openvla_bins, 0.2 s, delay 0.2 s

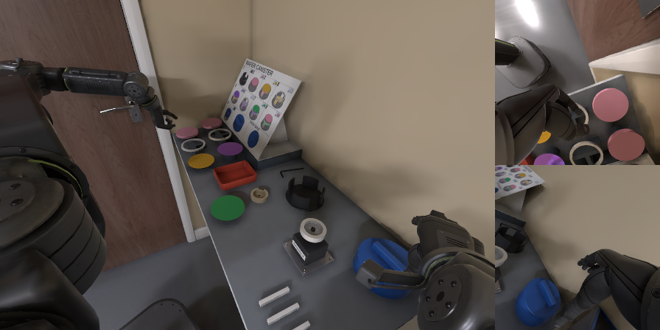R 257 132 343, 24 53 81, 50 -79 36, 81, tips 13 -10 103, 18 89 104, 3 90 105, -11 90 102, -24 88 86. L -298 -175 899, 61 2 79, 32 -92 -23, 10, tips 13 -23 105, 13 -54 105, 5 -37 63, -9 -33 56, -18 -33 50. Base. Camera 1352, -1 -81 -58

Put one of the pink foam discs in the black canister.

128 128 128 128 128 128 255 128 128 128 128 128 128 128 128 128 128 128 128 128 128 128 127 136 137 128 128 128 0 129 119 126 129 135 126 128 128 128 128 127 126 128 128 126 128 128 128
